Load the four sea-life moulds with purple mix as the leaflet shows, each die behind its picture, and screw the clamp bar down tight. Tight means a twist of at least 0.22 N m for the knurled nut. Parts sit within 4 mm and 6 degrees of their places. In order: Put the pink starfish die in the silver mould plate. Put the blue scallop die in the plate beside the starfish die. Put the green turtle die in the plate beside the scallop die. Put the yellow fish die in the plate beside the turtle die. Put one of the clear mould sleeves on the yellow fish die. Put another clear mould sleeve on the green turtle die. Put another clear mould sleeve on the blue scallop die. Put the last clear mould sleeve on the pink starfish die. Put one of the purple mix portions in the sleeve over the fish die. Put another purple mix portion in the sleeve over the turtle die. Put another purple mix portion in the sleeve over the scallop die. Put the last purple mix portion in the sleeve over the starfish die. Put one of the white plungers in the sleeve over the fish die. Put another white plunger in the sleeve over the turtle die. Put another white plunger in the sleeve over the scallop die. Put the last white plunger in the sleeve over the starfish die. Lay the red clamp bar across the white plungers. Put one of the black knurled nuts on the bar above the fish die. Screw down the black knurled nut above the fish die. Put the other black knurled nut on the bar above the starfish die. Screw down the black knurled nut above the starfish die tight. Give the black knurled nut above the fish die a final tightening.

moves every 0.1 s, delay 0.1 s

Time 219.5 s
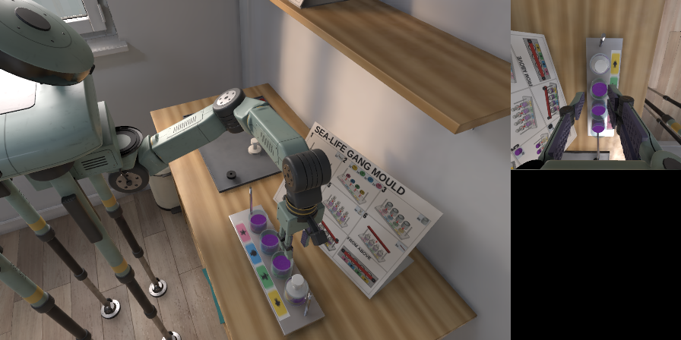C546 R527667350501600500409501459038e490629429

R489508557
R490509557
R490508558500500501504
R489508557
R489509558
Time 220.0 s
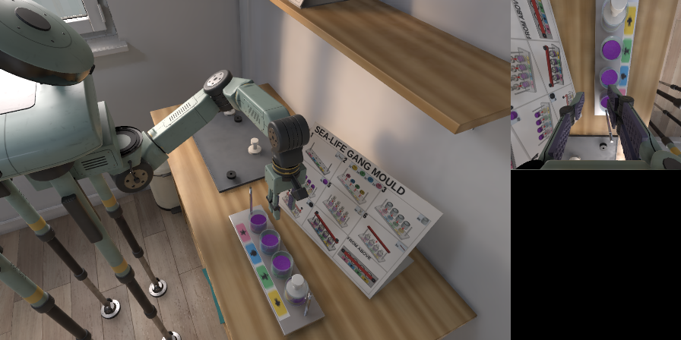C546 R521670380501600499409501459039e479631457

R490508557501500501500
R490508557e470516538
R489508557e469518536
R489508557e463510533
R489508558e458504530
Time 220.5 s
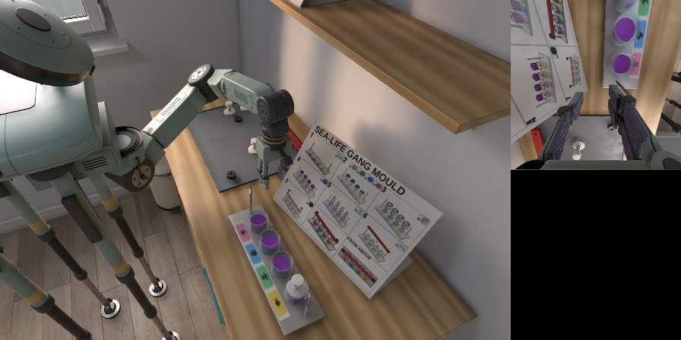C546 R516674410501600500409500459042e463639479

R489508557e453495525
R490508556e455498522
R490507557
R490507556e460505516
R489508558e458499512
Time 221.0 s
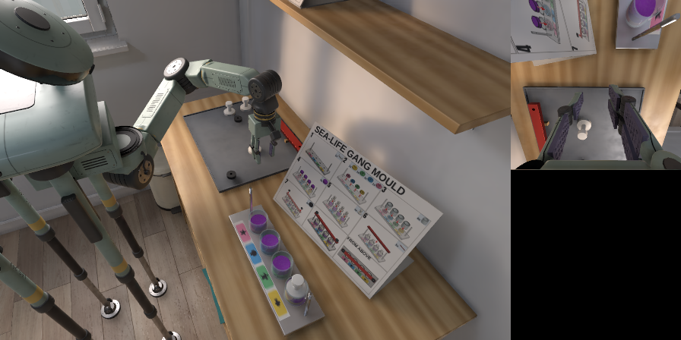C546 R510678440500600500409500459042e441641493

R490509556e463503510
R490512557e467508509
R491519551e469503506
R492525546e473502504
R493525534
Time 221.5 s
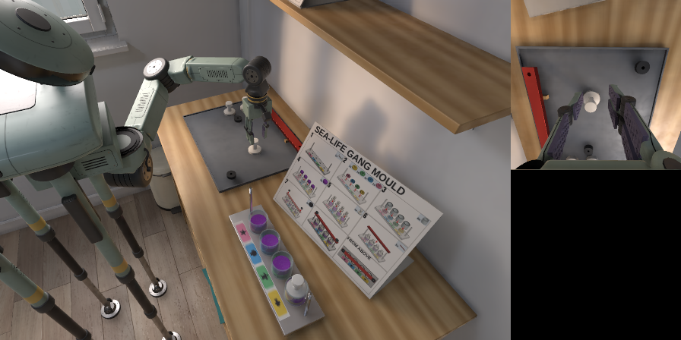C546 R505684469500600499409500459042e421643498

R496522522
R498514511
R499506504
R500501500
hold
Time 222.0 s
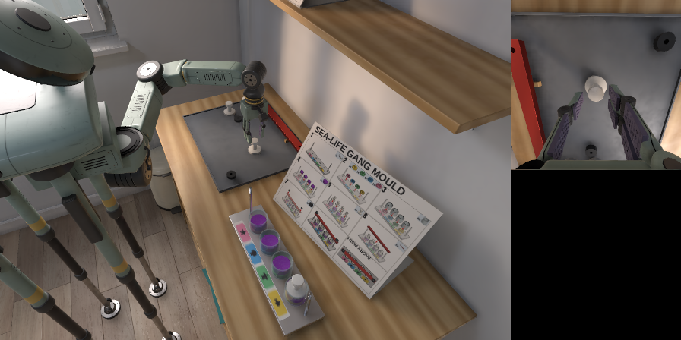C546 R503694480500600500409500459042e415646500

hold
R500506500
R499512500
R499515500
R500513500500500500481
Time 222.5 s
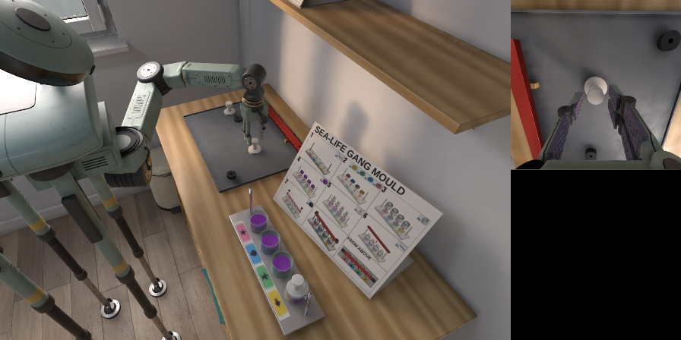C546 R502697480500600500409500459042e415648500

R501508500
R501503500
hold
hold
hold
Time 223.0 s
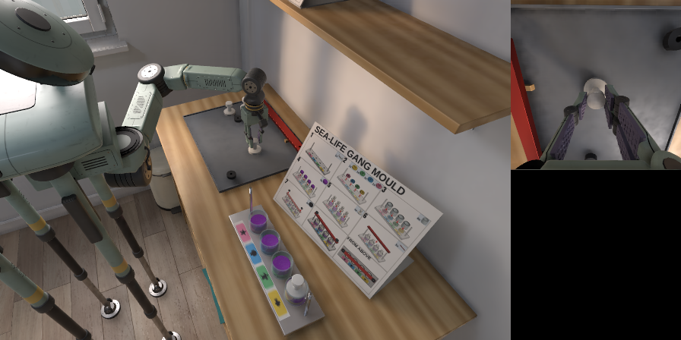C546 R503700480500600500409500459029e415649500

hold
R500500500500500500493
R500500500500500500504
hold
hold
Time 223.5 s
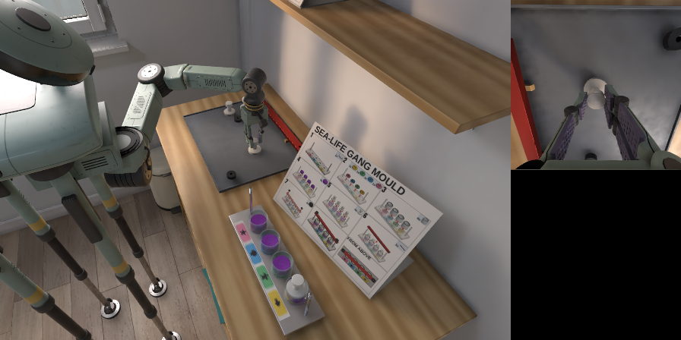C546 R503700480500600500409500459028e415649500

R501491497
R501480492
R503470480
R505467468
R507473457
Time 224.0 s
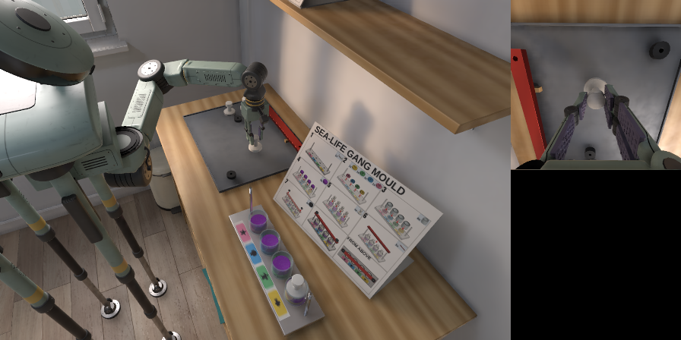C546 R504691474500600500409500458028e417645499

R508482449
R508489444
R508492444
R508492444
R508493445
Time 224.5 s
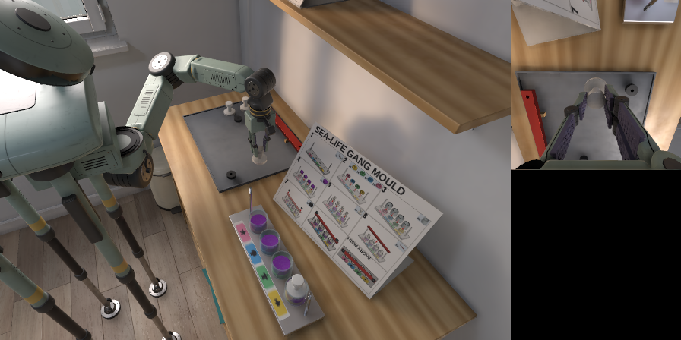C546 R508683447500600501409500459028e430636494

R508493445e537495485
R508493445e542502484
R508493445e541498479
R508493445e538493475
R508493444e542501473
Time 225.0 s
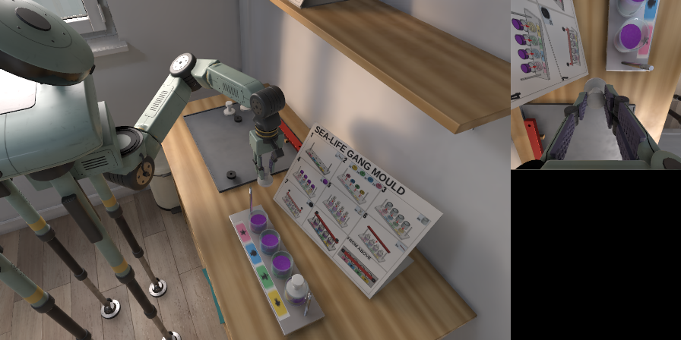C546 R512679418500600501409500458028e450633485

R509492444e542501470
R509493446e537495466
R508492444e534492462
R508493445e536503461
R509493444e536505458
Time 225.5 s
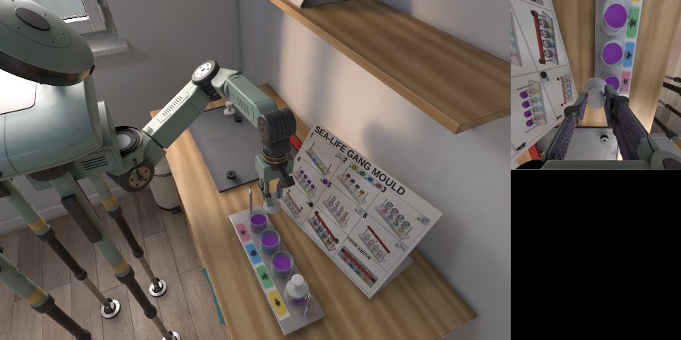C546 R516675389499600501409500458028e471630468

R508495445
R508497444
R508506448
R507515454
R505521469
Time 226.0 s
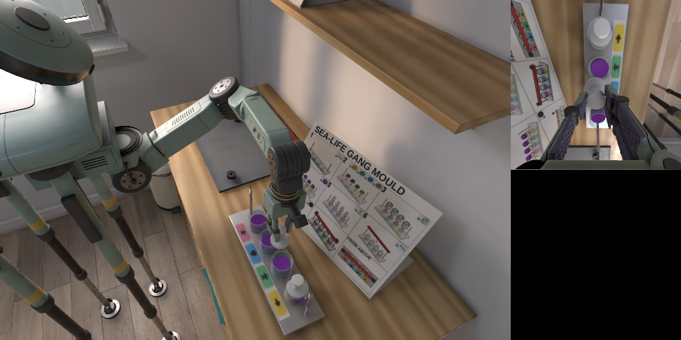C546 R521675360499600501409500459028e486630444

R503521483
R502515493
R500507498
R500502500
hold
